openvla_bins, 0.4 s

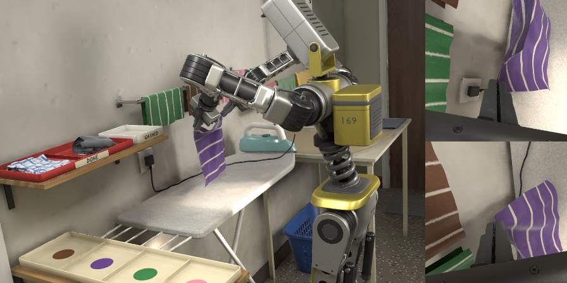R 47 -116 1967, -59 63 51, 67 73 -13, 2. L -59 -60 1805, -30 56 77, 64 72 -27, 2. Base. Camera 1513, -10 -97 -24

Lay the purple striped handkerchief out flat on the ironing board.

112 136 140 124 108 123 0 110 133 139 111 112 157 0 128 128 128
